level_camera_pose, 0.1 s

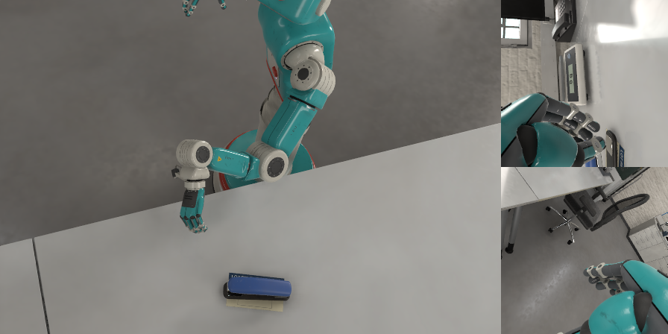R 13 888 827, 0 100 0, -95 0 -31, 63, tips 10 -8 81, 14 69 82, 3 70 83, -8 70 80, -19 69 68. L 24 1157 452, 42 83 -37, 44 17 88, 4, tips 10 -24 82, 14 -38 83, 2 -38 83, -8 -38 81, -18 -39 72. Camera 1978, 11 88 46, 99 -12 0
R503722457500600500405500469063t500500500i500500500m500500500r500500500l500500500 L506789363542583463544517588004t500500500i500500500m500500500r500500500l500500500

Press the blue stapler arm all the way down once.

L514787352542585469537514592004
